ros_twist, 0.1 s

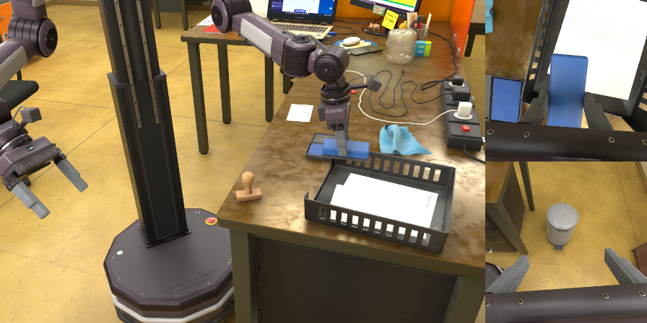R 449 -293 911, 56 41 -72, 74 -64 21, 110. L 495 345 863, 13 16 -98, 75 -66 -1, 49. Camera 1209 -262 1403, -76 36 -54, 45 89 -4

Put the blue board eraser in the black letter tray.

right_twist: {linear: {x: 0.000, y: 0.000, z: 0.000}, angular: {x: 0.00, y: 0.00, z: 0.00}}
right_gripper: {position: 0.110}
left_twist: {linear: {x: 0.158, y: 0.109, z: -0.098}, angular: {x: 0.01, y: 0.00, z: -0.24}}
left_gripper: {position: 0.039}
